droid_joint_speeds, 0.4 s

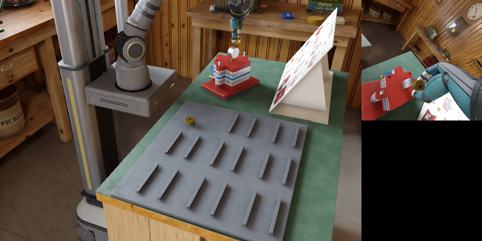R joints -50 26 -69 85 57 102 -113, 438 87 202, 0 0 -100, -11 99 0, 23, tips 13 21 104, 18 56 105, 3 57 105. Torso joints 489. Base. Camera 728 -1112 657, -32 77 -55, 92 38 -1

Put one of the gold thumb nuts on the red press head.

[0.32, 0.31, 0.49, -0.62, 0.06, 0.31, -0.17, 0.90, 0.000, 0.000, 0.000, 0.000, 0.000, 0.000, 0.000, 0.000, 0.000, 0.003, 0.000, 0.000, 0.000]
